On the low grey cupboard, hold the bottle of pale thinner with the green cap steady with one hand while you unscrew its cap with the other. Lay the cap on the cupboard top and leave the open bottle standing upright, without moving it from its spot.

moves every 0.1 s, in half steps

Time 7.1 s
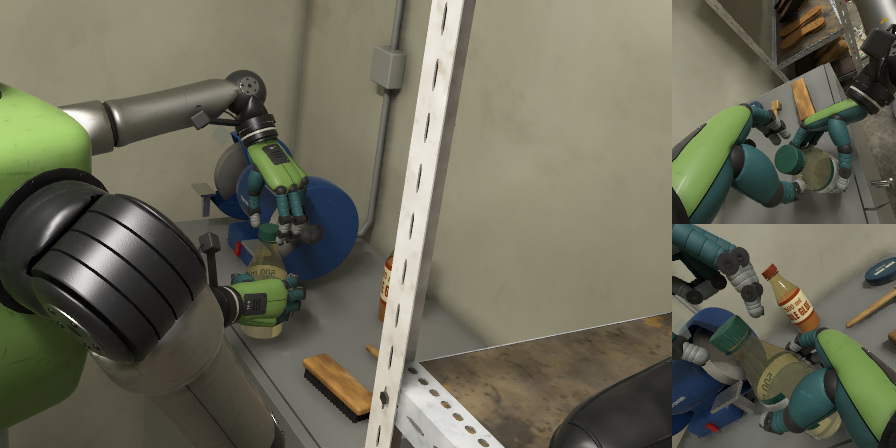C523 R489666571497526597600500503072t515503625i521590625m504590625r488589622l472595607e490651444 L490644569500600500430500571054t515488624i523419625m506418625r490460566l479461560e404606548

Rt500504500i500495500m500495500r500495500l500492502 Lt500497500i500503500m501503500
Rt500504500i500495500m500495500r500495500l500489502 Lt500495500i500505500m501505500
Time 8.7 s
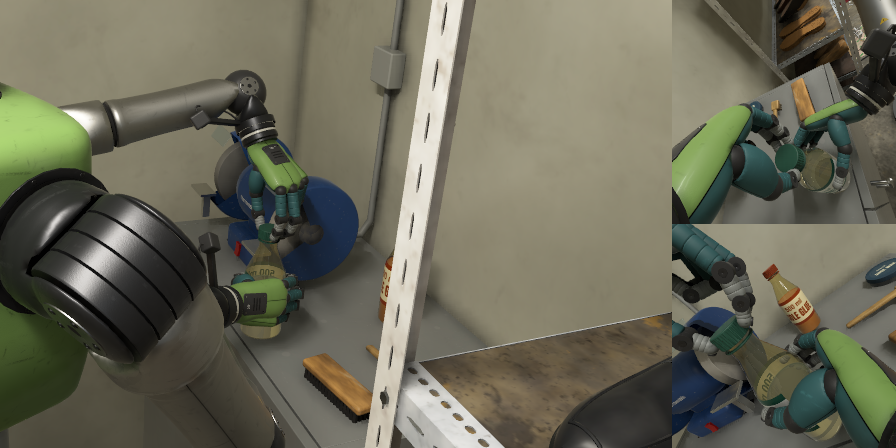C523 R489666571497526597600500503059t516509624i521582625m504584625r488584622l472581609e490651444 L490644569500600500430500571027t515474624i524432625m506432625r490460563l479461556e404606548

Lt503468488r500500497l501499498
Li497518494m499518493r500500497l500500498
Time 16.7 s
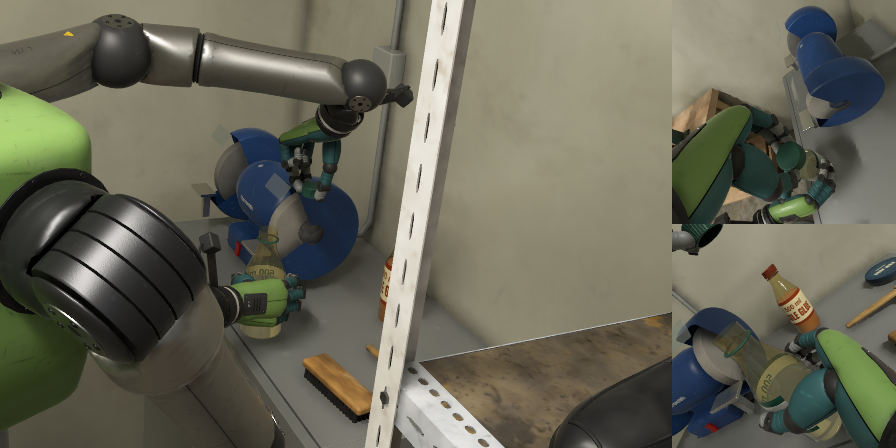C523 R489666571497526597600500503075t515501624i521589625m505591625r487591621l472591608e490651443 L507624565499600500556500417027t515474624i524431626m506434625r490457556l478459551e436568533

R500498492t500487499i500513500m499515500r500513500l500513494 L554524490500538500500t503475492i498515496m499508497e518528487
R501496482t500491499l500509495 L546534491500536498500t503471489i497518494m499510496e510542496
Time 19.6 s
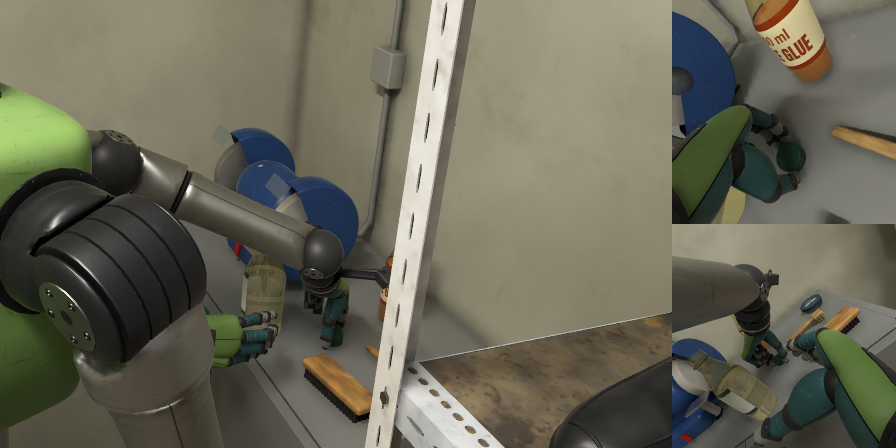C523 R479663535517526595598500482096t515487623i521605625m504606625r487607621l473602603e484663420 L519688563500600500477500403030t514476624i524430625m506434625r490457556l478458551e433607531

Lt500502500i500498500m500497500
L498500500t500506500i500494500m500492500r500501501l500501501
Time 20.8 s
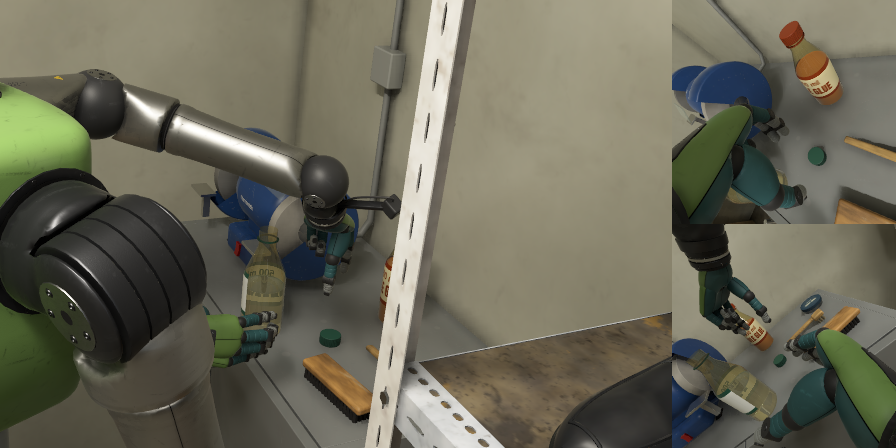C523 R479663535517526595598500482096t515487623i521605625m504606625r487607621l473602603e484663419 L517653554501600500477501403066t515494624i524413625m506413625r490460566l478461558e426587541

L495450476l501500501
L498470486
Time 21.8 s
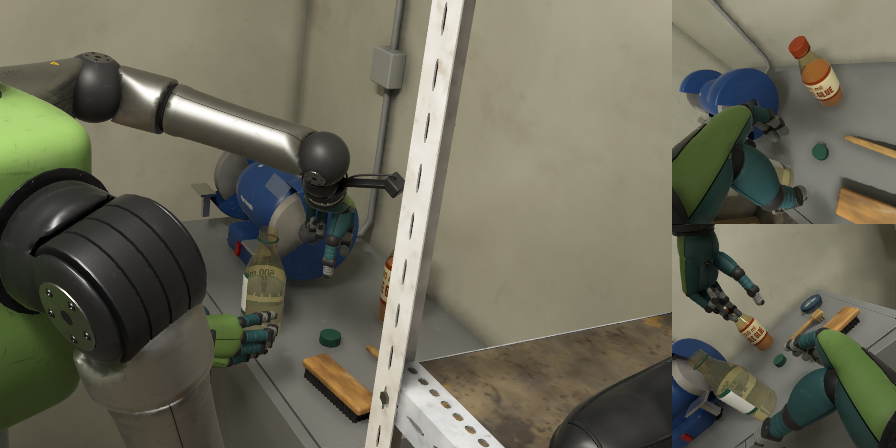C523 R479663535517526595598500482096t515487623i521605625m504606625r487607621l473602603e484663420 L516645551500600500477500403067t515494624i524412625m506413625r490460566l479461559e426583541

hold
hold
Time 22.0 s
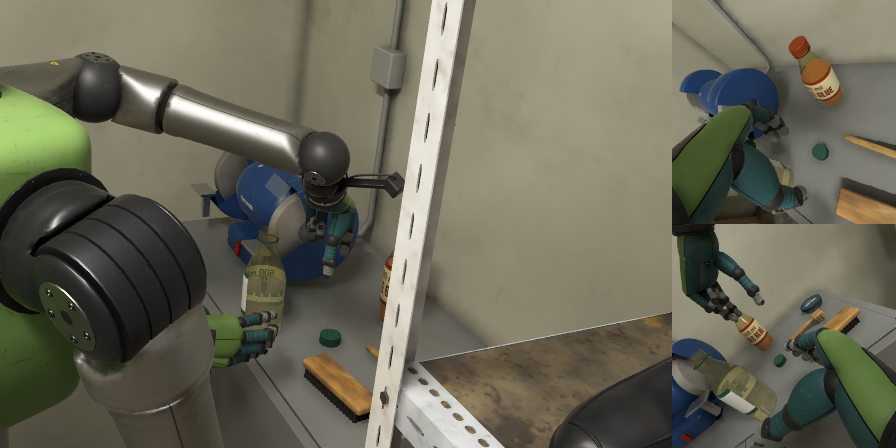C523 R479663535517526595598500482096t515487623i521605625m504606625r487607621l473602603e484663420 L516645551500600500477500403067t515494624i524412625m506413625r490460566l479461559e426583541

done
